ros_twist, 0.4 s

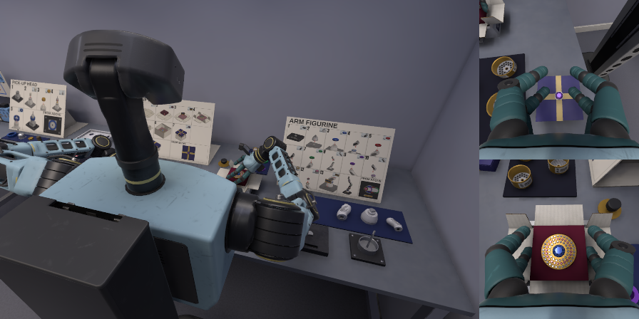R 573 -13 65, 0 71 -71, 100 -1 0, 83, tips 19 -50 131, 19 49 131, -19 51 131, -19 -51 131. L 337 276 103, -14 -75 -64, -98 18 0, 31, tips 19 23 131, 19 -24 131, -19 -23 131, -19 23 131. Base. Camera -228 -252 720, 79 22 -57, 27 -96 0

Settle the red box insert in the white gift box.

right_twist: {linear: {x: 0.000, y: 0.000, z: 0.000}, angular: {x: 0.00, y: 0.00, z: 0.00}}
right_gripper: {position: 0.105}
right_thumb: {thumb_x: 0.000, thumb_y: -0.020, thumb_z: 0.000}
right_index: {index_x: 0.000, index_y: 0.020, index_z: 0.000}
right_middle: {middle_x: 0.000, middle_y: 0.028, middle_z: 0.001}
right_ring: {ring_x: 0.000, ring_y: -0.028, ring_z: 0.000}
left_twist: {linear: {x: 0.000, y: 0.000, z: 0.000}, angular: {x: 0.00, y: 0.00, z: 0.00}}
left_gripper: {position: 0.031}
left_thumb: {thumb_x: 0.000, thumb_y: 0.000, thumb_z: 0.000}
left_index: {index_x: 0.000, index_y: 0.000, index_z: 0.000}
left_middle: {middle_x: 0.000, middle_y: 0.000, middle_z: 0.000}
left_ring: {ring_x: 0.000, ring_y: 0.000, ring_z: 0.000}
cmd_vel: {linear: {x: 0.000, y: 0.000}, angular: {z: 0.000}}
